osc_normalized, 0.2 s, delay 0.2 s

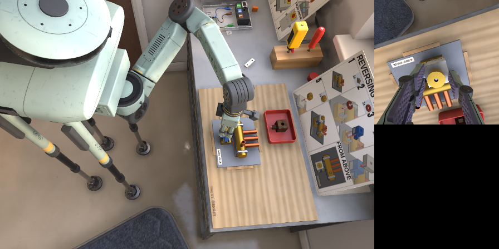R 578 -13 104, 0 0 -100, 5 100 0, 41. Base. Camera 510 -438 1053, -7 39 -92, 98 17 0

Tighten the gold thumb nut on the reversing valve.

[0.000, 0.000, 0.000, 0.000, 0.000, 0.000, 0.64, 0.000, 0.000, 0.000]
